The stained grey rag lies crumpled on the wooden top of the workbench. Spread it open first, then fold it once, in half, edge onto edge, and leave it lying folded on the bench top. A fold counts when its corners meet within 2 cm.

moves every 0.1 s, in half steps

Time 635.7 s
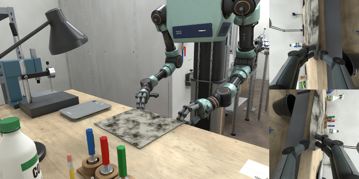C516 R503588475480526406495404474006t500485647i512509647m488508648e567544582 L545588433411526463524597510002t500514647i512496647m488494648e649542506

R494488497500500498500t500508499i500494500m500492499 L495490493502502500500i500504499
R491480495502500496500t500508499i500494500 L493484493504502498500t500491499
R487466489503496492500t500508499i500494500 L487468489508504497500t500490498m500504499
R482452486505494487500t500510498 L480452486512504497500t500489497
R478446484506494485500t500509496i500495497m500494497 L478444480513504494500t500485493i500509496m500508496
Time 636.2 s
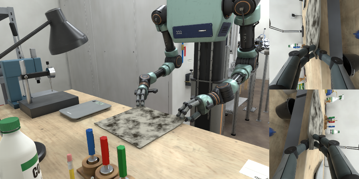C516 R502582475485530406489405471000t500487648i512504648m488504648e566544583 L544581432411530467527595515000t500511648i512496648m488497648e650542505

R482454484508494485500t500520490i500486493m500486493 L482454484515506492500t500476487i500518491m500517491
R489466491507496489500t500525487i500482491m500481491 L491466491513504492500t500474485i500519490m500518490
R498480500t500520490i500486493m500486493 L498478496t500481491i500514494m500513494
R502492504i500486494 Lt500481491
hold
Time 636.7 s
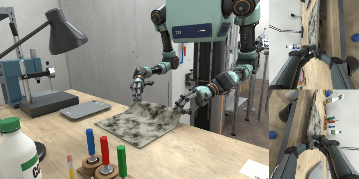C516 R500575472490536407482408466000t500488648i512503647m488503648e562546582 L541574430412537472532592523000t500510647i512496648m488498647e649544501

hold
hold
L500500500
hold
hold
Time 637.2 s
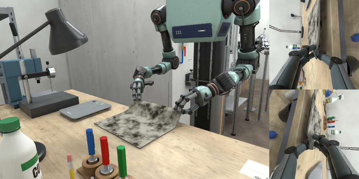C516 R500575472490535407483407467000t500488648i512503648m488503648e562546582 L541575430411537472532592523000t500510648i512496648m488498647e649544501

L502498502
hold
hold
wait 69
R493490495503498494500 L493490495506502495500
R486480487510498485500 L485480488513504490500
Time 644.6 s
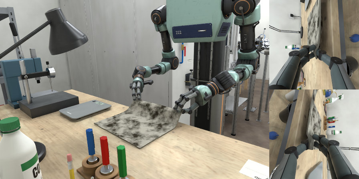C516 R499573472492537408480409465000t500488648i512503648m488503648e561546582 L540573429412540474534591525000t500510648i512497648m488498647e649544501

R473468477519496476500 L471468473524504481500
R462460466526496467500 L461460460533506472500
R451458457531498458500t500522490i500486493m500485493 L450456449541504467500t500479489i500515493m500514493
R444460452537502454500 L443462444544502463500
R440470450541506455500t500525488i500483492m500483492 L441472440544498461500t500477488i500517492m500516492
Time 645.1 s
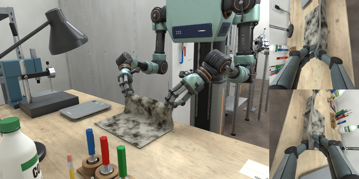C516 R487564461510561421452434443000t500488648i512503647m488503647e538550565 L528564417426567495556565550000t500510648i512497647m488498647e630550476

R442482448542510459500t500527485i500481490m500481490 L441482442540496461500t500474485i500519490m500518490
R444496450541512467500t500530483i500479488m500479488 L440494447532496464500t500471483i500521489m500520489
R446506450537512474500t500533481i500478487m500477487 L442504446524494467500t500469481i500522487m500522487
R448518450534512482500t500535479i500476486m500475486 L442516448516494468500t500467479i500524486m500524486
R452526453531512488500 L444526450513494470500
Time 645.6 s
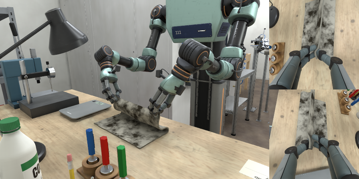C516 R472567447521581445433471432000t500488648i512502647m488502647e516540537 L512567403451586511569531566000t500510647i512498647m488499647e599539452

R459532460525512493500 L453532457507496477500m500523486
R464532466520510498500 L459534462504496481500
R471534471516508500500t500535478 L466534470500496486500
R473534475512506501500 L471534475499496488500
R478532480510504501500 L475534479499498490500
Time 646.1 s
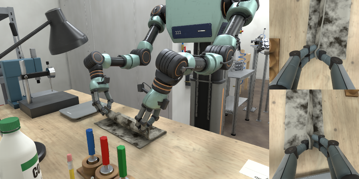C516 R463577439520588457427484434000t500488648i512502647m488502647e507528523 L502577393464592513570517569000t500510647i512498647m488499647e583525441

R480528482508504501500 L480528482497498492500
R486520487506504501500 L486520487497498494500
R493512495 L493512493
R498504498t500533480i500479487m500477487 L498502496t500469481i500522488m500521488
R500498502500500500500t500527485i500483491m500482490 L502498502500500500500t500474486i500518491m500517491
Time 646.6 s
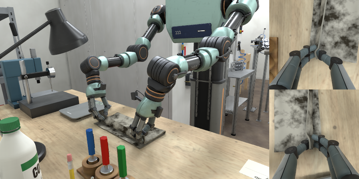C516 R460582436519590460426486434000t500488648i512501647m488502647e504522518 L499581390467594512570515569000t500510647i512498647m488499647e577516437

Rt500521490i500488494m500486494 Lt500480490i500513494m500512494
Rt500520490m500487494 Lt500481490i500512494m500511494
R502498502
hold
R504496504 L504496504
L506496503
hold
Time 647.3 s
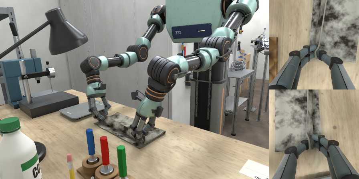C516 R460581436519590460426486434000t500487648i512502647m488503647e504522518 L500581391468594512570515569000t500510647i512498647m488499647e577516437

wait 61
Lt500481491
Rt500515493i500495497m500494496 Lt500487493i500506496m500505496
Rt500501496i500508499m500507498 L502496502t500501497i500492499m500491499
Rt500491497i500518499m500518499 Lt500511498i500482500m500481500
Rt500489498i500519500m500519500 Lt500514499i500481501m500480501
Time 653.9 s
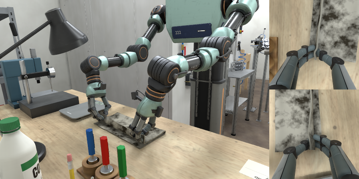C516 R460581436519590460426486434004t500487645i512508646m488508646e504522518 L499581390468594512570515569003t500512645i512492646m488492646e577516437

Rt500488500i500516500 Lt500513500i500484501m500484501
Rt500495500i500508500m500507500 Lt500506500i500493500m500493500
Ri500502500m500502500 Lt500501500
hold
R502496502
R500496500 L500496502
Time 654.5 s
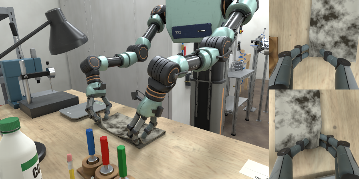C516 R460581436519590460426486434028t500477645i512522646m488522646e504522518 L499581390468594512570515569028t500523645i512478647m488478647e577516437

R500494500 L500494502
R500494500 L500494500
R500494500 L500494500
R500494500 L500494500
R496494498500502504500 L498492498496500502500
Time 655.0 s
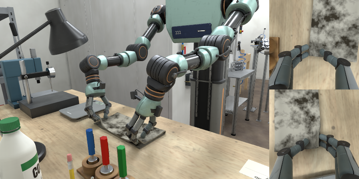C516 R459581436518590460426486434028t500477645i512522646m488522647e503521518 L499580390467594512570515569028t500523645i512478647m488478647e577515436

R493492495499502508500 L495492494494500505500
R488490487498504514500 L489492489491498509500
R482488486496506521500 L484488482487498514500
R481476488492504521500 L488476483488496515500
R483462496488502519500 L496460484488496519500
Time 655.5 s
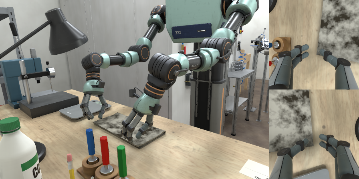C516 R454577432504590456427473438028t500477645i512522646m488522647e506523517 L495577385458591503566529569028t500523645i512478647m488478647e578518437

R493446511483502514500 L511446493492494521500
R501434524481500510500t500496500i500505500m500504500 L528436499495494523500t500504500i500497500m500497500
R511436541480498504500t500487500i500513500m500513500 L553436506498496520500t500512500i500488500m500488500
R520446556483496496500i500513500m500513500 L574446514504500514500t500513500i500487500m500487500
R528454569485496492500 L593454518507502511500
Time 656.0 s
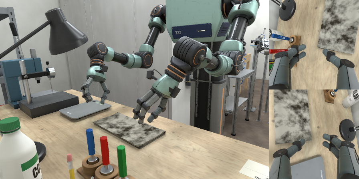C516 R456562441501582442428460443050t500466645i512533646m488533647e511533528 L507561386443582499558541570049t500534646i512467647m488467647e592531442

R530458573487496489500 L599458519507502511500
R533460575488496487500 L601460521507502509500
R530462571488496487500 L599462521507502509500
R525470560491496489500 L580468517507504507500
R519478540495496493500 L554478512507504505500
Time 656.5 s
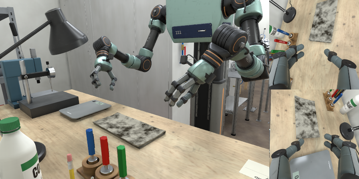C516 R464552458509575434427461445054t500464645i512535646m488535647e510541547 L530552391436577505556542571055t500536645i512465647m488464647e619538439

R508488521 L527488505
L508498501502500500500
R498500502500500498500
R500500502 L500498502
hold
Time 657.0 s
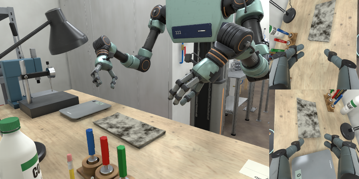C516 R464551460511575434426462444054t500464645i512535646m488535647e509541550 L532551391436577506556541572055t500536645i512465647m488464647e623538438

hold
hold
hold
hold
hold
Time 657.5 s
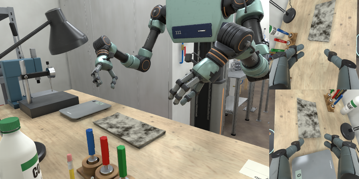C516 R465551460511575434426462444054t500464645i512535646m488535647e509541550 L532551391436577506556541572055t500536645i512465647m488464647e623538438

hold
hold
hold
hold
hold
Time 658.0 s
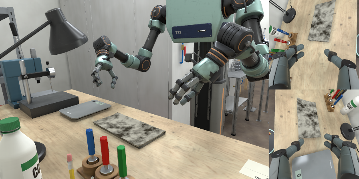C516 R465551460511575434426462444054t500464645i512535646m488535647e509541550 L532551391436577506556541572055t500536645i512465647m488464647e623538438

done
